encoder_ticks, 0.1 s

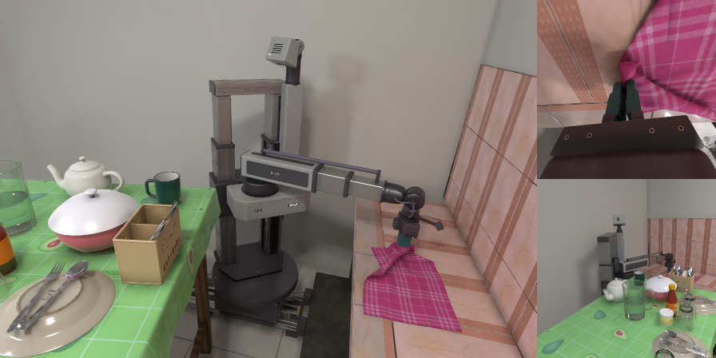R joints -43 100 100 0 -90 -18, 485 412 42, -1 0 -100, 88 -48 0, 6. Torso joints 355. Base. Camera 1224 -410 729, -85 32 -41, 35 94 3
1555,100,100,2050,1020,1844,6,355,0,0,2048

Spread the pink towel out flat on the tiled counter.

1530,93,93,2051,1020,1868,6,355,0,0,2048
